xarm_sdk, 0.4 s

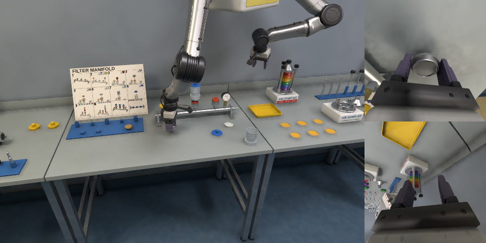R -10 -209 287, 9 -41 -91, 98 21 0, 53. L 162 321 44, 0 0 -100, -58 82 0, 58. Base. Camera -655 1032 732, 61 -59 -52, -70 -71 -1
right.set_servo_cartesian([-9.6, -209.3, 286.7, 180.0, 25.0, 102.0])
right.set_gripper_position(483)
left.set_servo_cartesian([162.5, 321.4, 44.4, 179.8, 0.1, -144.8])
left.set_gripper_position(520)
base.move(0.0, 0.0, 0.0)

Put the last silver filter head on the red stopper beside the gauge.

left.set_servo_cartesian([162.5, 321.4, 52.4, 179.8, 0.2, -144.8])
left.set_gripper_position(424)
